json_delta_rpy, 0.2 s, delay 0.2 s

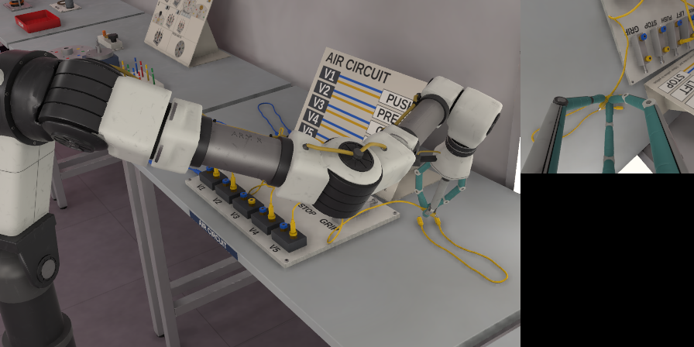R 615 -558 94, 26 33 -91, 96 4 29, 5, tips 0 -11 198, 6 6 198, -2 7 197. Base. Camera -669 -833 902, 78 41 -48, 43 -90 -7

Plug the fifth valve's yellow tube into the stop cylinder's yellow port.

{"arm": {"position": {"x": 3.4, "y": 7.6, "z": 9.6}, "rotation": {"roll": 6.6, "pitch": -4.5, "yaw": 0.0}, "grip": 0.08}}
